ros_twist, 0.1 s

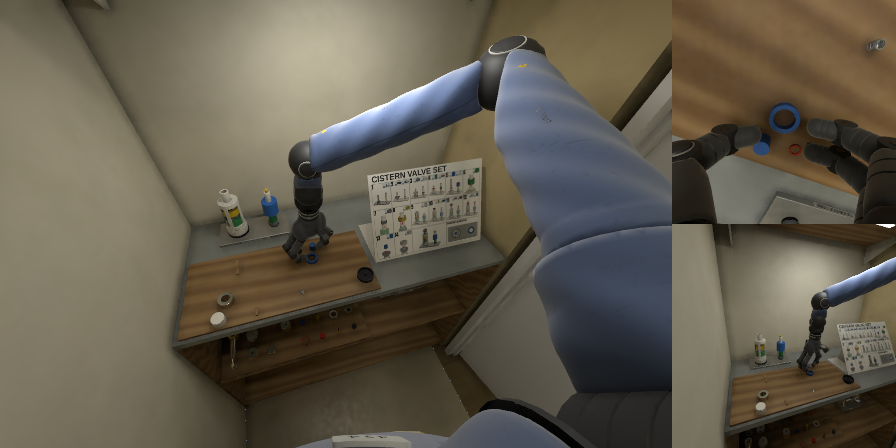R 697 -40 867, 5 5 -100, -43 90 2, 48, tips 0 -37 163, 15 34 160, -15 34 160. Camera 138 -20 1539, 70 -14 -70, -19 -98 0

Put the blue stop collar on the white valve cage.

twist: {linear: {x: 0.000, y: 0.000, z: -0.030}, angular: {x: 0.00, y: 0.00, z: 0.00}}
gripper: {position: 0.046}
thumb: {thumb_x: 0.000, thumb_y: 0.004, thumb_z: -0.020}
index: {index_x: 0.000, index_y: 0.030, index_z: 0.010}
middle: {middle_x: 0.000, middle_y: 0.022, middle_z: 0.010}
